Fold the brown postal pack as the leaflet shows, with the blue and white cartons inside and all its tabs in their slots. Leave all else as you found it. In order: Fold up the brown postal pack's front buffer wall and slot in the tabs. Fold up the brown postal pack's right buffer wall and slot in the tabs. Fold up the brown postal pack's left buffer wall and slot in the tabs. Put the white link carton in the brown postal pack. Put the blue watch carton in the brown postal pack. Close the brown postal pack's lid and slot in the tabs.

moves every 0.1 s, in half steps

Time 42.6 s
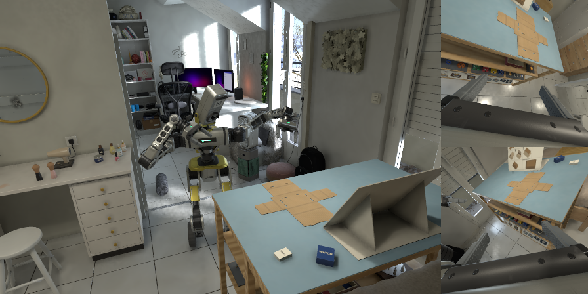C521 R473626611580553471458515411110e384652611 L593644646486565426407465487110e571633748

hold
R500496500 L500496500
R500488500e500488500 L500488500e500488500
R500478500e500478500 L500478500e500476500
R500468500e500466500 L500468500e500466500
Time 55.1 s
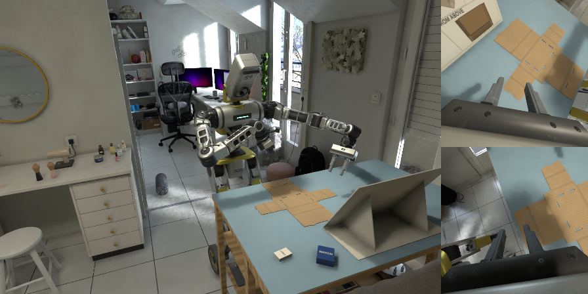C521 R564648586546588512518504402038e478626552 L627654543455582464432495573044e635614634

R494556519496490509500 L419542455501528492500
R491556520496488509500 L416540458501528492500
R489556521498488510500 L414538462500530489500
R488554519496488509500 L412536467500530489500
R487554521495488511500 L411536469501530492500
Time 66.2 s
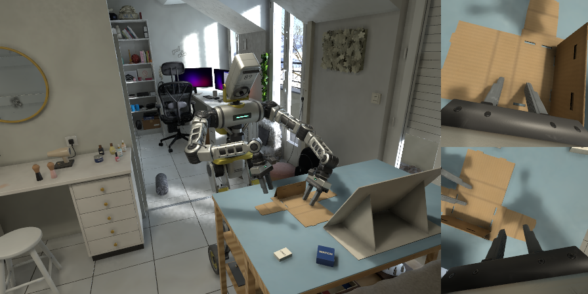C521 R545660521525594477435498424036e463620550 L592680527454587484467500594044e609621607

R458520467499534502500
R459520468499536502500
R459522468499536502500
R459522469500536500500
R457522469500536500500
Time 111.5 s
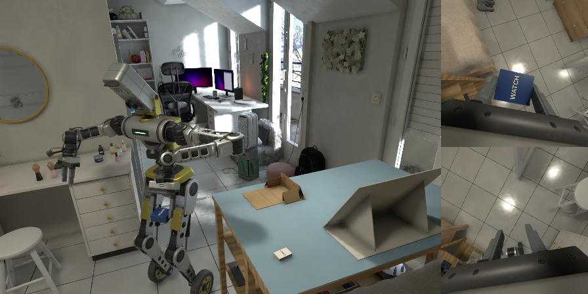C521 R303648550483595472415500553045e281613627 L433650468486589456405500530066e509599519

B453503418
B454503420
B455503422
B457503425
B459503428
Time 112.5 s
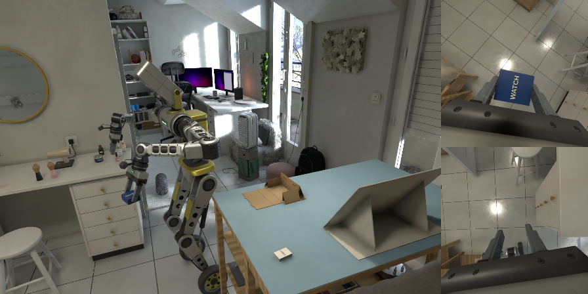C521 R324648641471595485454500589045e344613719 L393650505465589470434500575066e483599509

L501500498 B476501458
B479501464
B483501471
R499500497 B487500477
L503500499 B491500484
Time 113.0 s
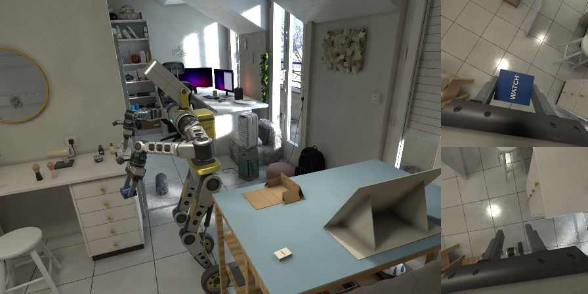C521 R336648660469595489466500594045e366613735 L387650516462589474444500583066e477599509

B495500491
B496500497
B491500500
B481500501
B468500500
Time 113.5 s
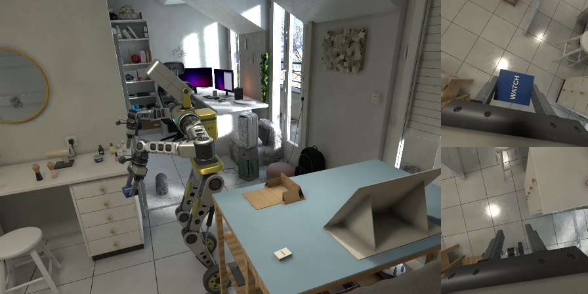C521 R340648663470595490467500595045e372613738 L390650518462589475446500584066e480599510

B457500500
B449500500
B443500500
B438500500
B435500501
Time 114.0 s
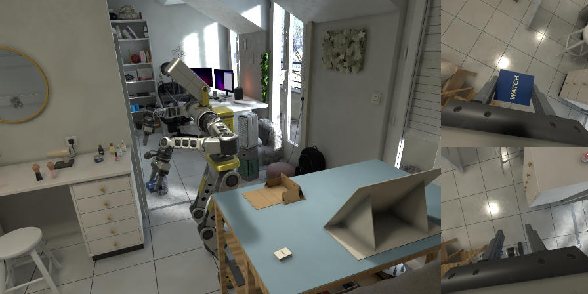C521 R367648673469595490467500595045e399613747 L417650528461589475446500584066e507599519

B435500501
B437500500
B441500500
B447500501
B455500501
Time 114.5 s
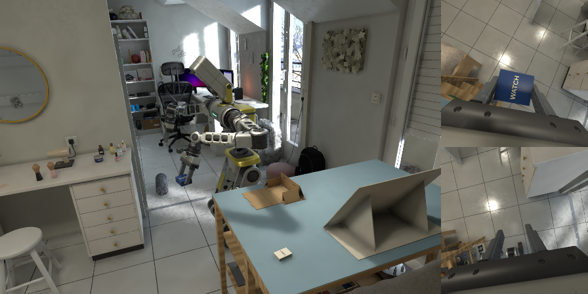C521 R399647683469595489467500594045e430613758 L449650539461589475445500584066e539599531

B465500500
B476500500
B487500500
B497500501
B501500504
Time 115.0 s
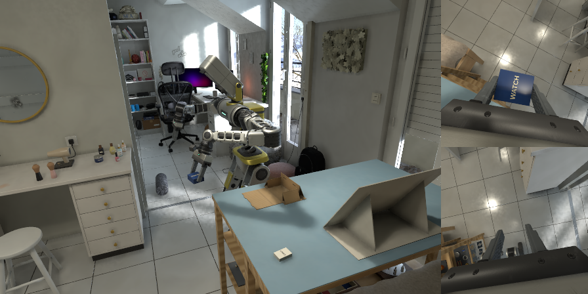C521 R410647687469595489467500594045e441613761 L460650542461589475445500584066e550599534

B501500509
B500500515
B499500520
B499500524
R501500498 B499500528
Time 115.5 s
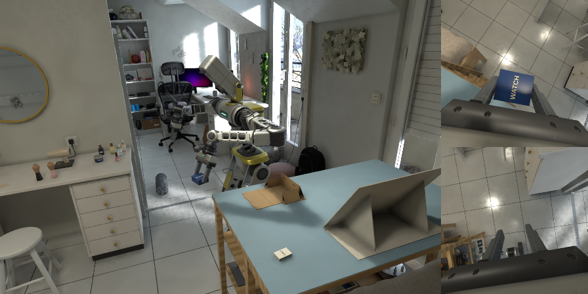C521 R408648680470595488461500592045e435613756 L467650538463589473440500580066e558599536

L503500499 B500500533
B500500538
B500500543
B500500547
B500500551
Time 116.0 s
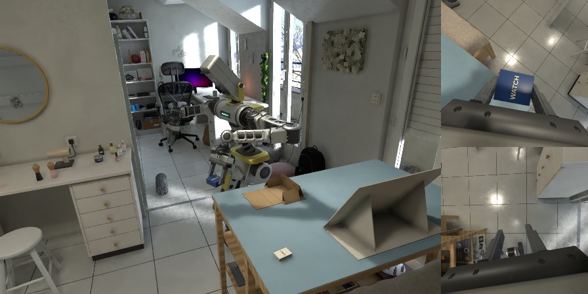C521 R407648662472595483448500585045e422613741 L487650531467589467429500570066e577599543

R498500499 B500500555
B500500558
R501500498 B500500562
B500500565
B500500568
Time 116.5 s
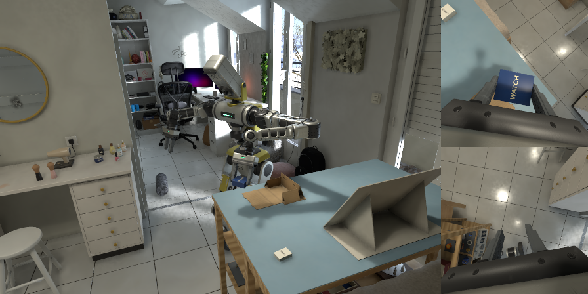C521 R411648635477595478430500571045e407613716 L518650526476589461415500552066e603599558

L501498501 B500500571
B500500574
L502498499500498500500 B500500577
B500500579
L500500500 B500500581
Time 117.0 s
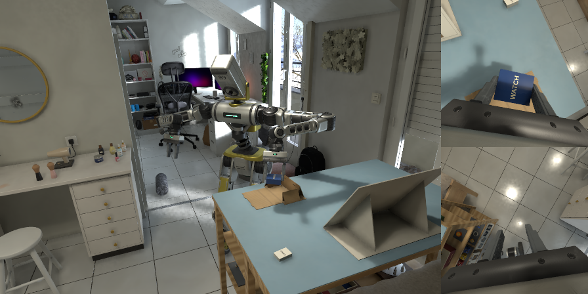C521 R423648604484595472413500549045e397613680 L557650530488589455403500525066e629599585

B500500582
B500500583
B500500584
B500500585
B500500586
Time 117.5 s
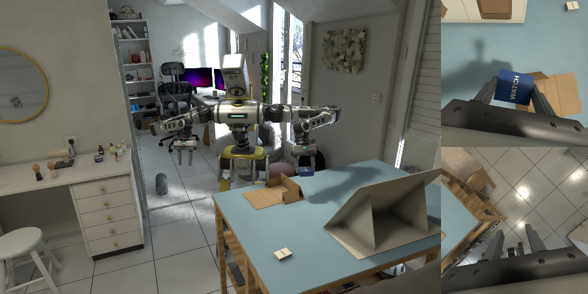C521 R447648575494595468402500519045e398614639 L597650547503589454400500493066e649599622

B500500586
B500500586
B500500586
B500500585
B500500584
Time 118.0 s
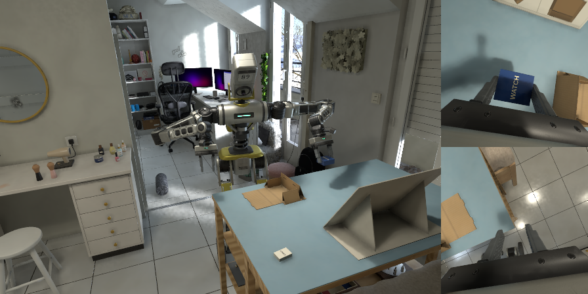C521 R479648555504595468401500486045e412614599 L631650577518589457408500461066e655599664

B500500583
B500500581
B500500579
B500500577
B500500575
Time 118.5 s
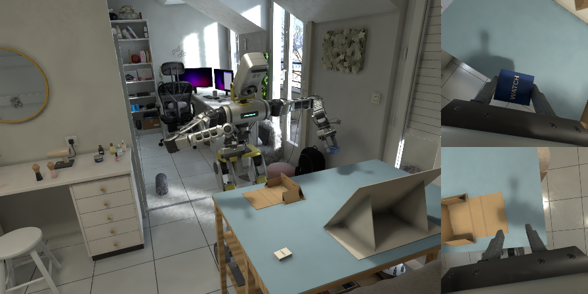C521 R514648546514595471410500456045e437614568 L652650614530589465424500435066e649599704

B500500573
B500500570
B500500567
B500500564
B500500560
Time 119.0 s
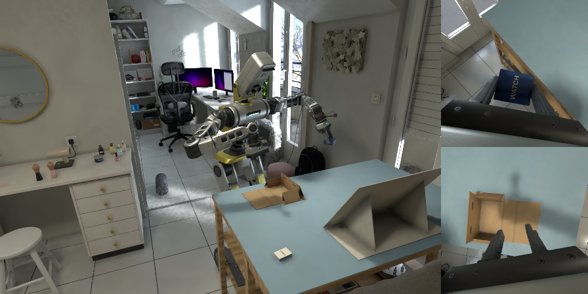C521 R545648548521595476425500434045e465614549 L660650649538589474443500418066e634599735

B500500556
B500500553
B500500549
B500500545
R499500498 L500498497 B500500540
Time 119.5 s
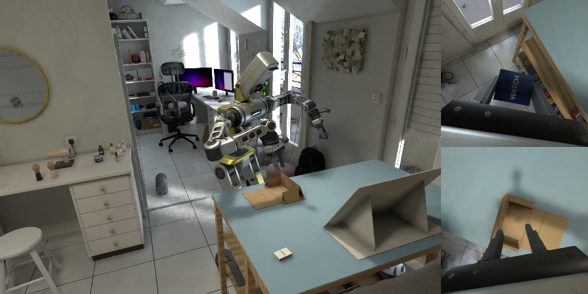C521 R567648554525595480439500421045e488614539 L661650676542589482461500408066e617599755

B500500536
B500500531
L500500500 B500500526
B500500521
B500500517
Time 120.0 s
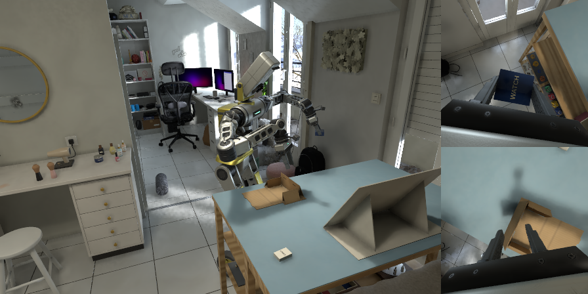C521 R579648559528595483448500414045e502613536 L658650691544589486471500404066e607599765

R497500499 L499500498 B500500512
L499500498500502500500 B500500507
hold
hold
R485504458499506498540
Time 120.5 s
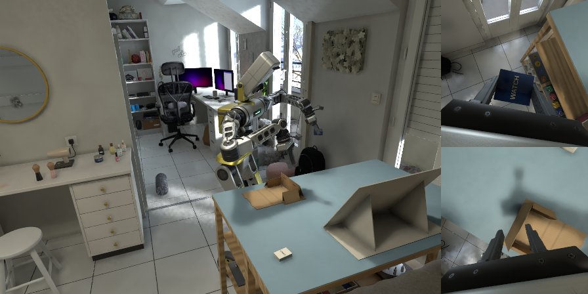C521 R581648561528595484450500413045e505613535 L658650694544589487473500404066e604599767

R470508418496512498540
R463510401495516496531
R464510400495516496500
R465510402496516498500
R464508403496516498500
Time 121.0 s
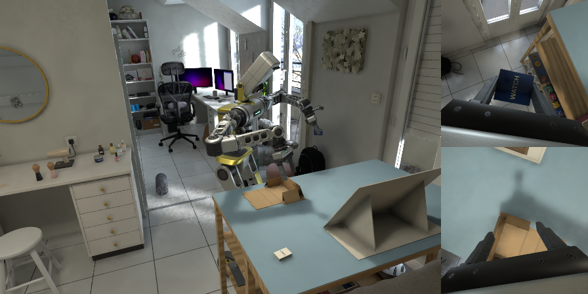C521 R573650536528593477439499421087e486606537 L658650694544589487473500404066e604599767

R464508403497514495500
R464510403495514496500
R464510403495516496500
R466510402495516496500
R464510403495516496500
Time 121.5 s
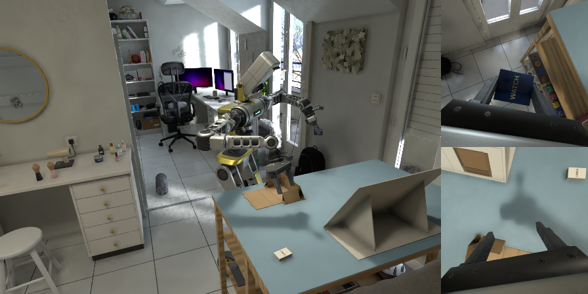C521 R563653509528591470428499430087e478601540 L658650694544589487473500404066e604599767

R464508403496516498500
R465508405496516498500
R467510404495516496500
R465512405495514496500
R465514405495514496500
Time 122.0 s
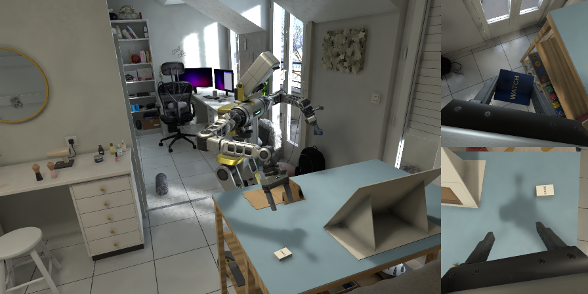C521 R554656482526589463419499441087e478602540 L658650694544589487473500404066e604599767

R465520405495516496500
R466524406496516498500
R467528408495516499500
R470526413494514497500
R482516446496508498500e531512493
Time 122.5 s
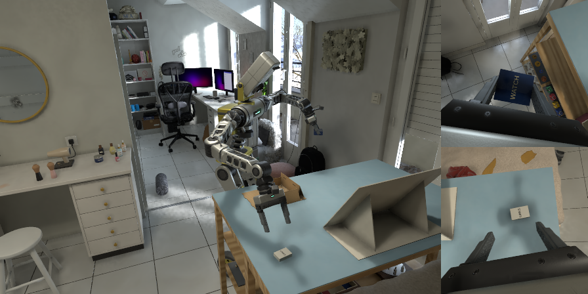C521 R544662457523587456411500454087e488609537 L658650694544589487473500404066e604599767

R496506481
hold
hold
hold
hold
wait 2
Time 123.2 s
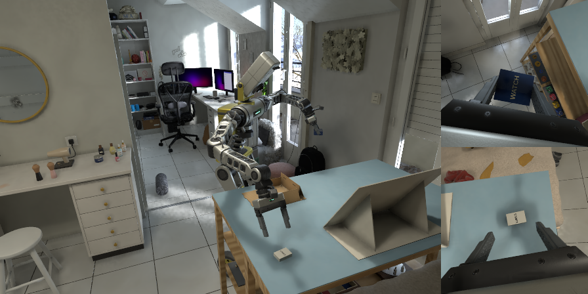C521 R544663454522587456411500455087e490609537 L658650694544589487473500404066e604599767

hold
R501500502
hold
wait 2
R504526484497502499500
R509552467496502498500
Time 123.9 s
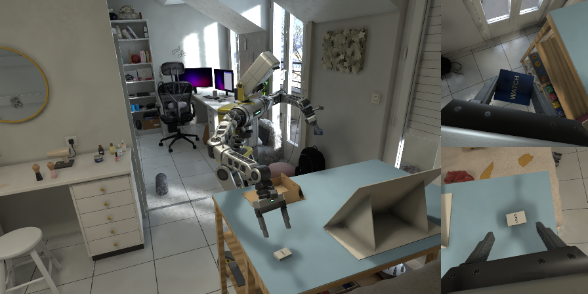C521 R544665453523586455411500455087e491610537 L658650694544589487473500404066e604599767

R512562465
R511552468497500499500
R512544472
R510540478
R507526489
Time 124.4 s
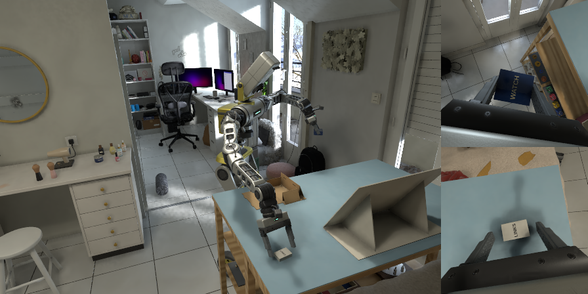C521 R547679445523585454411500455087e509618537 L658650694544589487473500404066e604599767

R502508496
hold
hold
R500500500500500500463
hold
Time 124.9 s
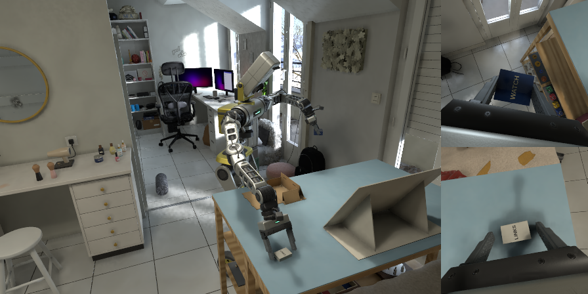C521 R548680445523585453411500455079e511618537 L658650694544589487473500404066e604599767

hold
hold
R500494500
R498460504500500500493
R494424510
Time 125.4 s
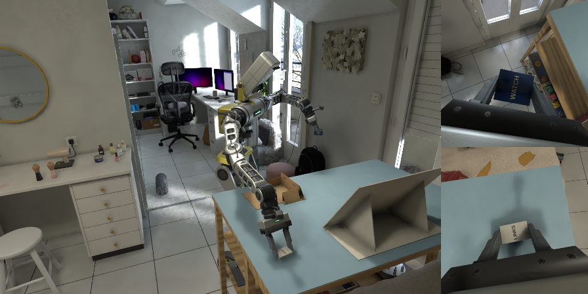C521 R548677445523585453411500455055e508617536 L658650694544589487473500404066e604599767

R494410517500500500504
R499414522
R510432536502496499500
R523454554502494499500
R534474573500492500500
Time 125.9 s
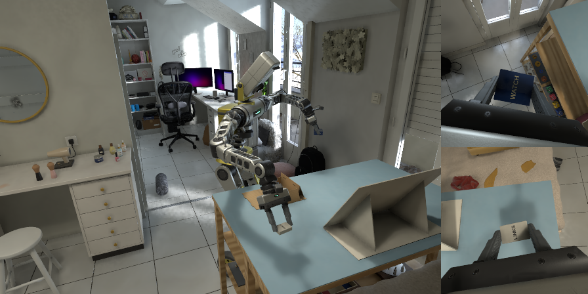C521 R549656454524585454411500453055e492608536 L658650694544589487473500404066e604599767

R544488586500488500500
R549496592502488499500
R550496593502488499500
R550496593503488501500
R549496592503488501500
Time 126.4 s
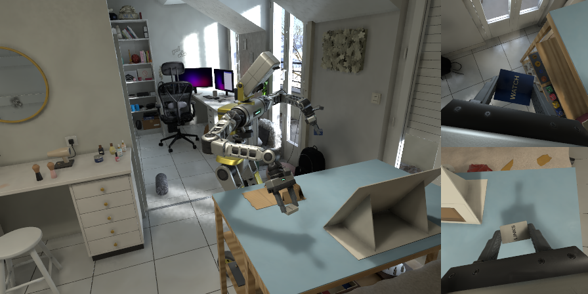C521 R561654478529585456417500444055e483605538 L658650694544589487473500404066e604599767

R549496592500488500500
R548496593500488500500
R548496593502488499500
R549494592502488499500
R549494592500488500500
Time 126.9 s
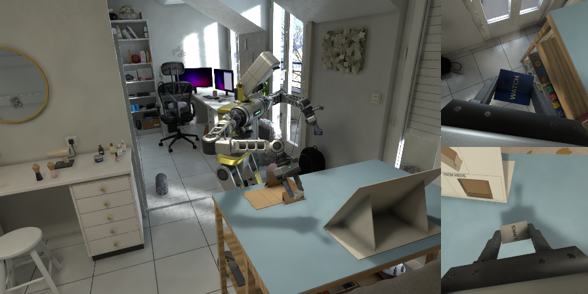C521 R574653504534585460423500436055e485606538 L658650694544589487473500404066e604599767

R549494592500488500500
R549494592500488500500e539516491
R549494592500488500500
R548494593500488500500
R548496593503488501500
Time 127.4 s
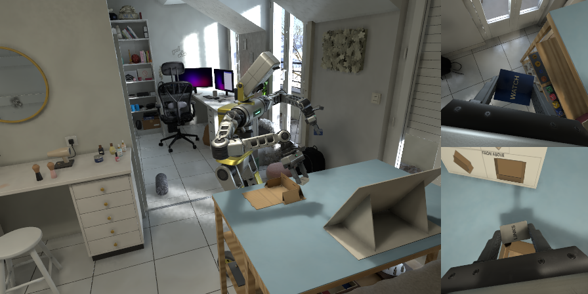C521 R587651529538585464431500427055e496611536 L658650694544589487473500404066e604599767

R549494592503488501500
R545494585500488500500
R527498554
R508498518
hold
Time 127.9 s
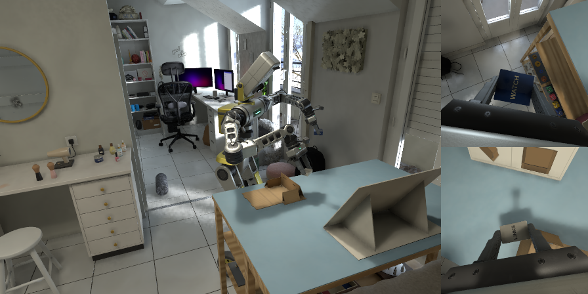C521 R596650547540585467437500423055e509616536 L658650694544589487473500404066e604599767

hold
hold
B500500494
B500500483
B500500470
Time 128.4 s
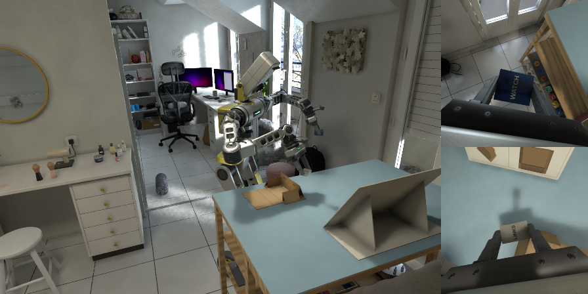C521 R593650545539585466435500424055e506616536 L658650691544589486471500404066e607599765

B500500459
R499500498 L501500497 B500500449
B500500441
R497500500 L499498498 B500500433
L499498498 B500500428
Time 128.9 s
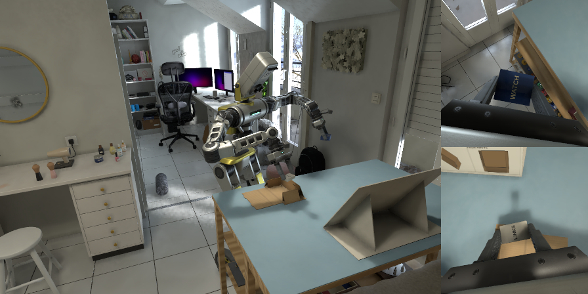C521 R568650533532585459421500439055e480616543 L661650663540589478452500412066e626599746

B500500425
R500500500 B500500424
B500500424
B500500427
B500500433
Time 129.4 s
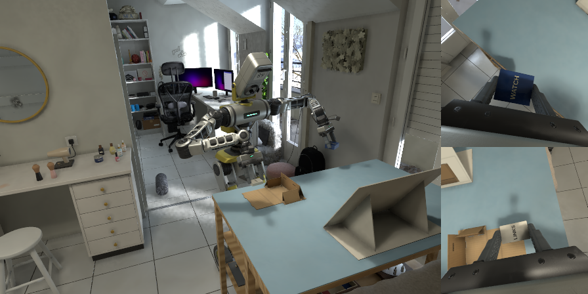C521 R529650526519585452407500463055e448616560 L655650624532589467429500429066e645599714

B500500440
B500500447
B500500457
B500500468
R502500501 L501500503 B500500480
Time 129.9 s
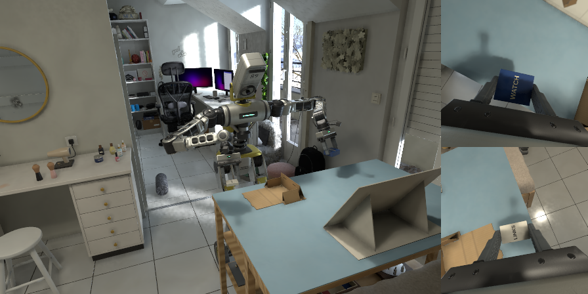C521 R504650528510585449402500481055e430616576 L646650600526589462417500444066e653599690

R503500499
R503500499 L501500503
hold
hold
R500500500
hold
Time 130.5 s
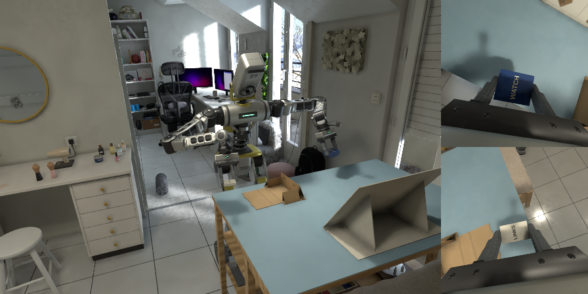C521 R502650528509585449402500483055e430616577 L645650599525589461417500445066e653599689

hold
R540506520500498500500
R579512540500494500500
R596512547500492500500
R594512547500492500500
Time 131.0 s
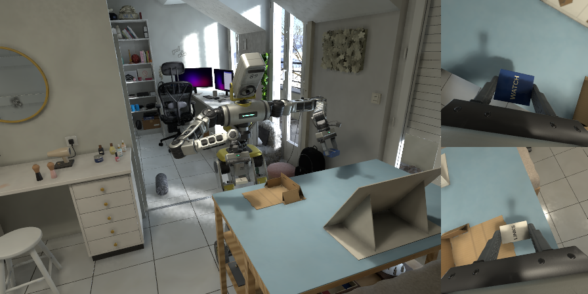C521 R518652536511585449402500478055e440621571 L645650599525589461417500445066e653599689

R594514547500492500500
R594514547500494500500
R594512547500494500500e587506473
R594512547501492498500e589484473
R592512546501492498500e586476476
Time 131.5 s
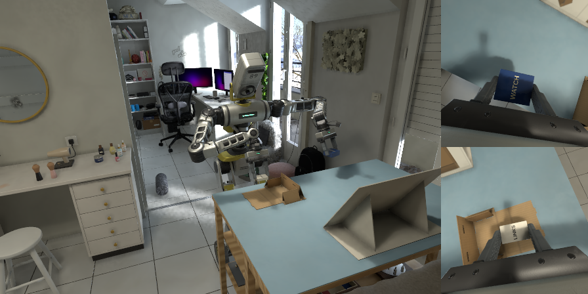C521 R544656549514585450404500472055e464624563 L645650599525589461417500445066e653599689

R591512548500492500500e591474482
R594512547500492500500e594476490
R586512544501492498500e589488500
R552508528e553500505
R518502510
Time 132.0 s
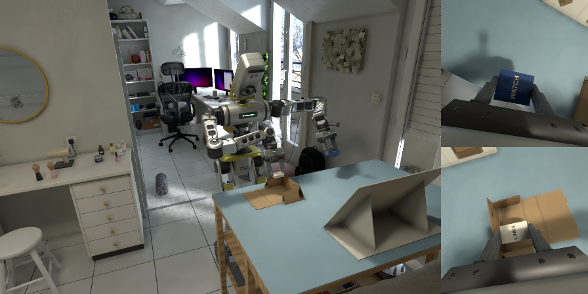C521 R563658560517585451406500467055e486620562 L645650599525589461417500445066e653599689

R500500500
R498500499500500500500
hold
R500500500
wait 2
R499534497500496500500
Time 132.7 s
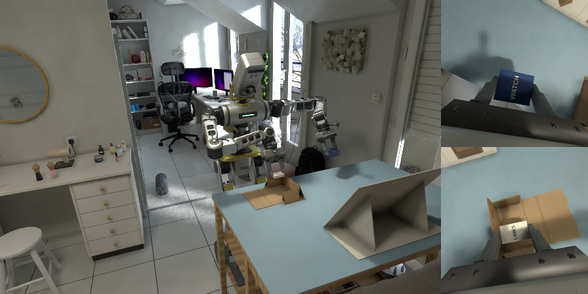C521 R564659559518585451406500467055e487620562 L645650599525589461417500445066e653599689

R497568497500494500500
R497580497500496500500
R498574499
R500558500
R500540500
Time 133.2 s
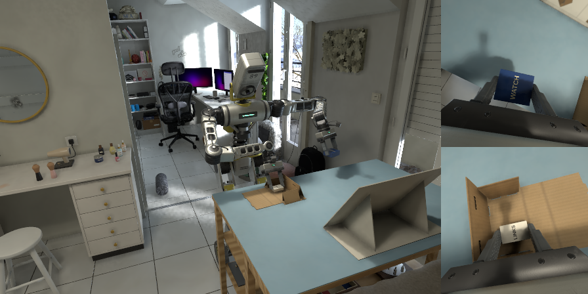C521 R563678559518585451407500464055e484629565 L645650599525589461417500445066e653599689

R500520500
hold
hold
R500502500500500500514
R500502500500500500509
hold
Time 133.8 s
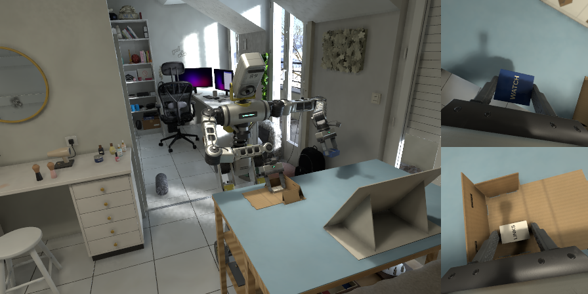C521 R563680559518585451407500464068e484630565 L645650599525589461417500445066e653599689

hold
R500478500
R500438500
R496412499
R489406494504500501500
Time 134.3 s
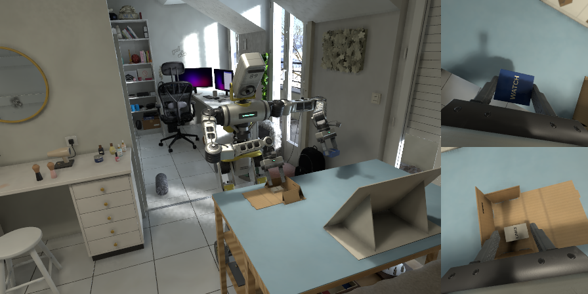C521 R563668559519585451407500464064e484625563 L645650599525589461417500445066e653599689

R475418487505500504500
R459440478505500504500
R441466467507500504500 L479502487500502500500
R427488460507500504500 L443504462500504500500
R418500455507500504500 L418508443500506500500
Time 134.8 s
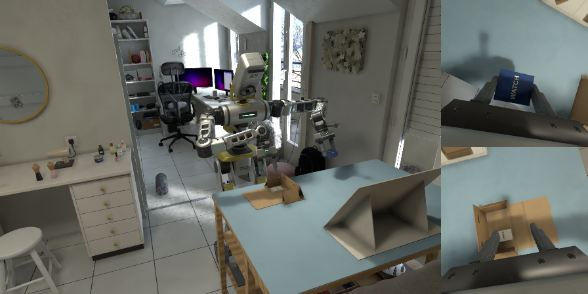C521 R550654552516588456407499464064e472617561 L640651595524589461416499446066e654601683

R417504453507500504500 L412508436500506500500
R417506453508500503500 L413508439500508500500
R416510455507500504500e420484519 L413508439500508500500
R419518458507500504500 L411508438500506500500e478526389
R427530460507502504500 L411508438500506500500e468520390
